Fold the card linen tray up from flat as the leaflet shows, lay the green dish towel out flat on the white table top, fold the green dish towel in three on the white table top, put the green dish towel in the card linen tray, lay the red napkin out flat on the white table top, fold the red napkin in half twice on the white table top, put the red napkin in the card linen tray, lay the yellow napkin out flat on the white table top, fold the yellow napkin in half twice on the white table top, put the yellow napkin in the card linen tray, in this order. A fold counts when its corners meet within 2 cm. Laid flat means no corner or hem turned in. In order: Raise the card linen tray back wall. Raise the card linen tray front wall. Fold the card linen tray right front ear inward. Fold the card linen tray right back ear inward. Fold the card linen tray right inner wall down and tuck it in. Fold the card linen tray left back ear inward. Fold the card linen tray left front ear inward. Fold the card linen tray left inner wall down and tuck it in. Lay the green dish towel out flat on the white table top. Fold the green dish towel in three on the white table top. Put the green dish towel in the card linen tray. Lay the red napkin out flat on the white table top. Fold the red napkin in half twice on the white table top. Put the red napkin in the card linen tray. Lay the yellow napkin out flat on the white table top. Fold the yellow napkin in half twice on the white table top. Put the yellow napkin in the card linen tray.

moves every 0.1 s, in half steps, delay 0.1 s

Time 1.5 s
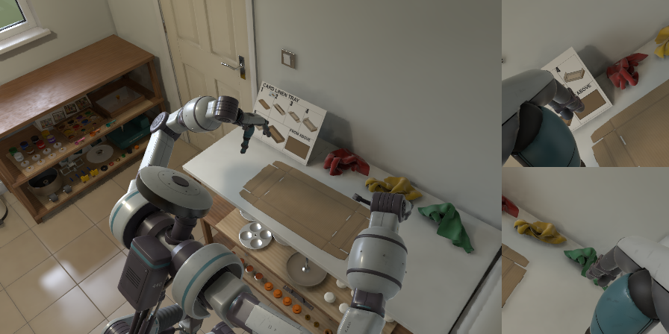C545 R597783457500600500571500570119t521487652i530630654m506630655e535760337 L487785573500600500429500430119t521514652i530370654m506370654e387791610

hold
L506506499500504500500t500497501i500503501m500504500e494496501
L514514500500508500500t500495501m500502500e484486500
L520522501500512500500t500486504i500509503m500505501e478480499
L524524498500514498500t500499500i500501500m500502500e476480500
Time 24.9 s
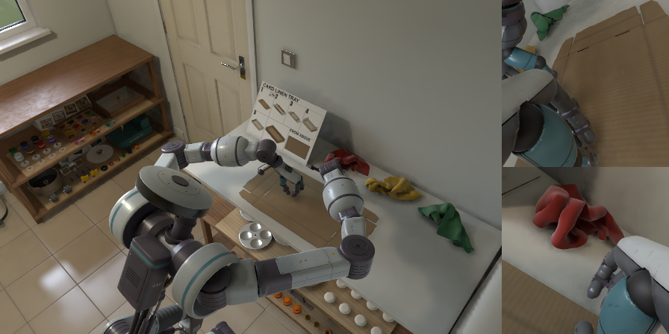C545 R578868573496600496567506574020t524530633i525586635m508554593e568802440 L524865571501600500405501532007t521456653i530428654m506428654e390829605

R500504500 L502502500498524500500t500502500i500498500m500498500
R500506500502500500500 L500502500498524500500t500505500i500495500m500495500e512496500
R500506500 L500502500500524500500t500501500i500499500m500499500
R500506500502500498500 L502502500500522500500t500504500i500496500m500496500
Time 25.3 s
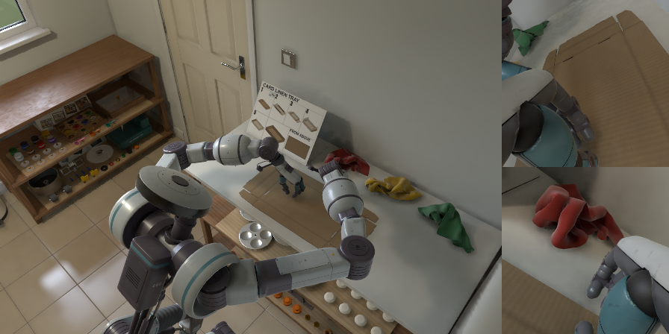C545 R578869573497600497567505574020t524530633i525586635m508554593e568803440 L524865571501600499412502548015t521459653i530425654m506424654e393829604

R502504500e500494500 L502502498500520500500t500502500i500498500m500498500
R500506500 L502504500500518500500t500505500i500495500m500495500
R500504500 L502502500500516500500t500502500i500499500m500499500
L500504500500514502500t500504500i500496500m500496500
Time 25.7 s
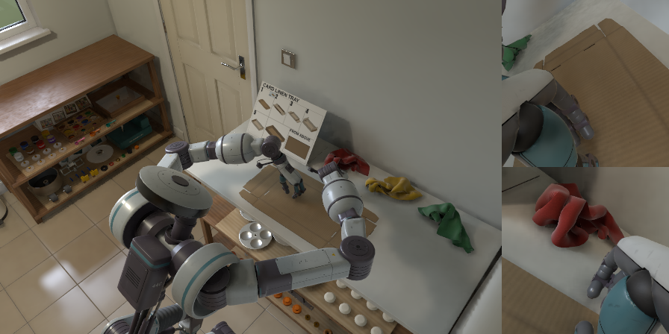C545 R578870573498600497567503574020t524530633i525586635m508554593e568802439 L525865571502600499421502561022t521463653i530421654m506421654e395829604

R500504500502500500500 L500504500500512502500t501506500i500494500m500494500
R500504500 L500502500500508500500t501510500i500490500m500490500
Lt500511500i500489500m500489500
Lt500511500i500489500m500489500
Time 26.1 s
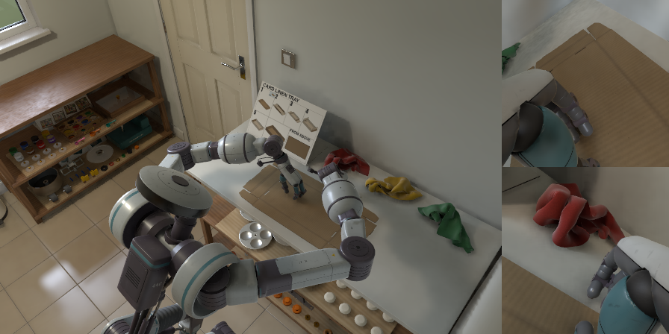C545 R578871573498600498567503574020t524530633i525586635m508554593e568803439 L525866570501600499426502567035t521470653i530414654m506414654e397830603

Lt500511500i500489500m500489500
Lt500512500i500489500m500489500
Lt500512500i500489500m500489500
R500500498 Lt500512500i500489500m500489500
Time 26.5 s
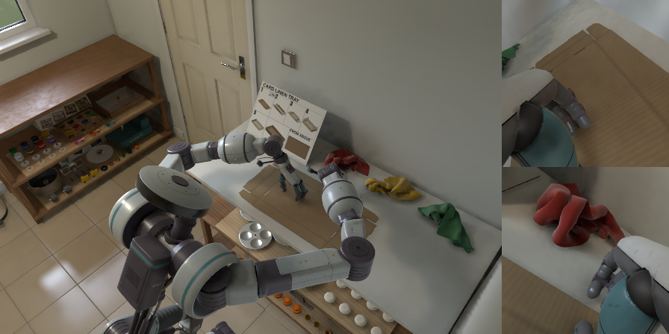C545 R578871573498600498567503574020t524530633i525586635m508554593e568803439 L525866571502600499426502568063t521483653i530400655m506400654e397830603

R500498498 Lt500511500i500489500m500489500
Lt500511500i500489500m500489500
Lt500511500i500489500m500489500
Lt500512500i500492500m500489500
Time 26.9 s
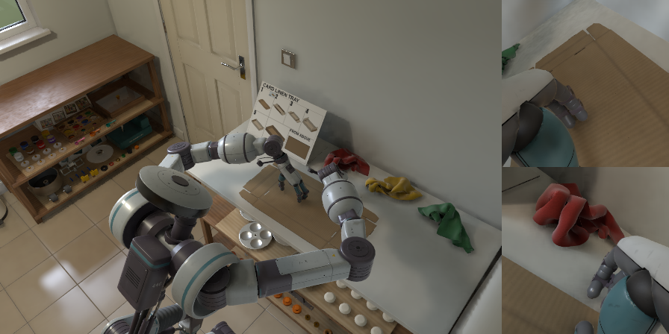C545 R578871573498600498567503574020t524530633i525586635m508554593e568803439 L525866571502600499426502568092t521498653i530386655m506386654e397830603

Lt500511499i500490500m500489500
Lt500508498i500492499m500491500
hold
hold
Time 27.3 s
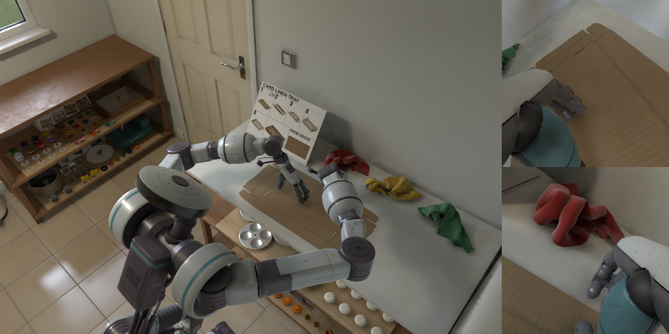C545 R578871573498600498567503574020t524530633i525586635m508554593e568803439 L525866571502600499426502568119t521512652i530373654m506372655e397830603

L500508500i500499500
L500520500
L500530500
L500530500
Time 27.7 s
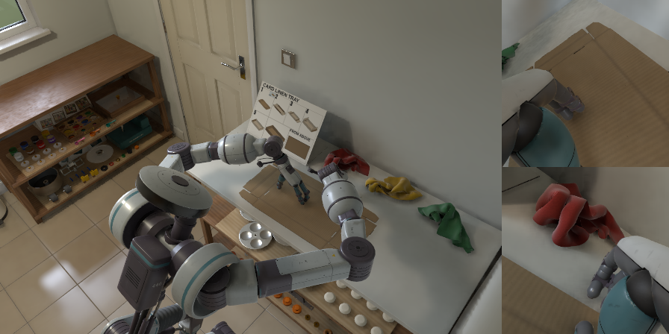C545 R578871573498600498567503574020t524530633i525586635m508554593e568803439 L525868571501600499426502568119t521513651i530370653m505370655e397831603

L500530500
Lt501500501
Lm500499501
L500530502
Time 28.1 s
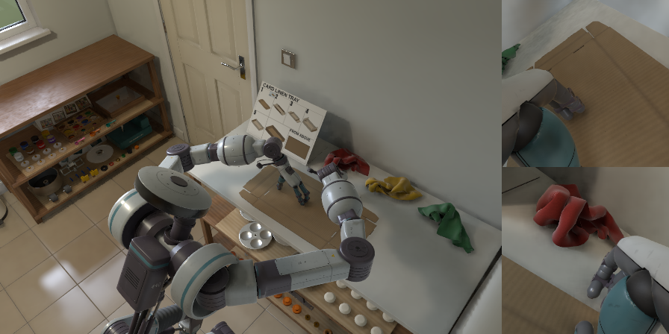C545 R577870572498600499567502574020t524530633i525586635m508554593e568803439 L525869570503600499426503568119t521515651i530371654m506371654e397832603

Lm500498501
hold
Lt501498501
Lt501498500m499497502
hold
Lt501498500
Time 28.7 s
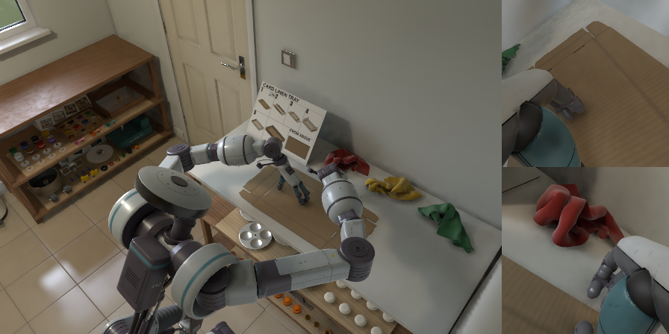C545 R577870573498600498567502574020t524530633i525586635m508554593e568803439 L525869570504600499426503568119t521514652i530371654m506371654e397832603

L500532500m499497501
Lt501497501
Lt502495501
Lt502494501m499496501
R502508502
R502510502
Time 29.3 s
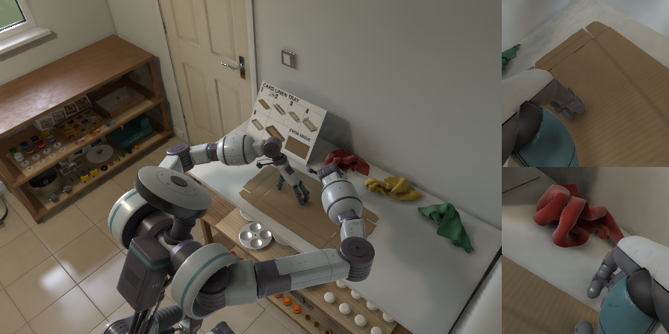C545 R577870573498600498567502574020t524530633i525586635m508554593e568803439 L525868571504600499426503568119t521513651i530371654m506369655e396832603

R504514501 L502532498t502495501m498498500
R505514503 Lt502496501
R505514503
R502512502 L504530497
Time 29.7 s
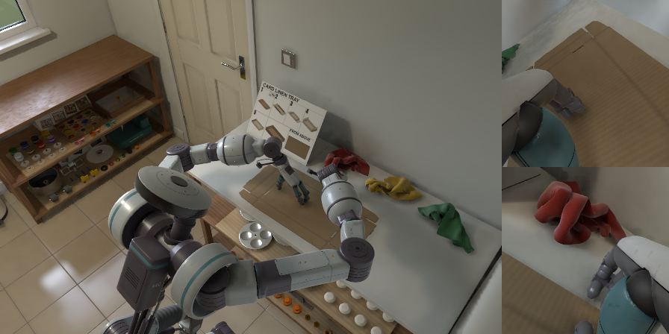C545 R577872573498600498567503574020t524530633i525586635m508554593e568804439 L525869571503600499427503568119t521513651i530371654m506369654e396832603

R502512502
R502514502
R505514503
R504504501
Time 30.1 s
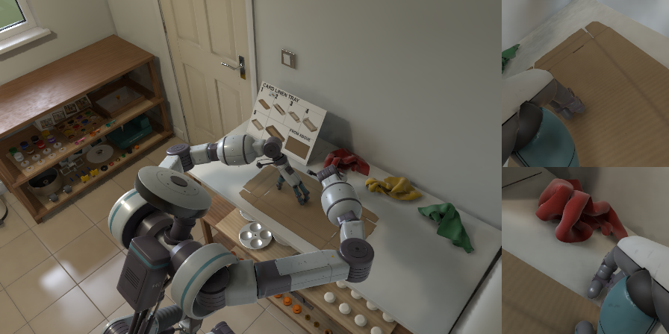C545 R577873572498600498567502574019t524530633i525586635m508554593e568805439 L525869571503600499427503568119t521513651i530371654m506369654e397832603

Lm499498501
hold
hold
hold
hold
hold
hold
hold
Rt501500500
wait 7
Lm498498500
hold
hold
Rt499500500
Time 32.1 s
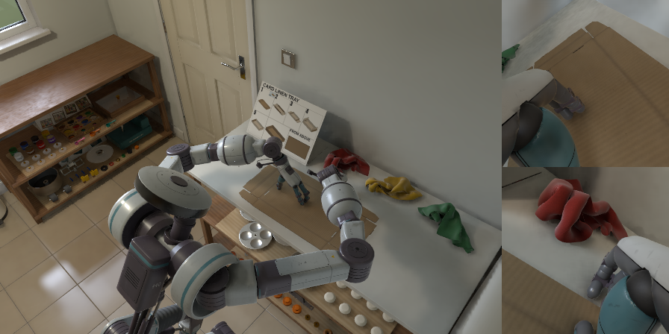C545 R577873572498600498567502574019t525530633i525586635m508554593e568805439 L525869571503600499427503568119t521514651i530371654m506369654e397832603

hold
R505504503496500503500
R505504503493500505500 Lm499499501
R505502505493500507500
R503504504
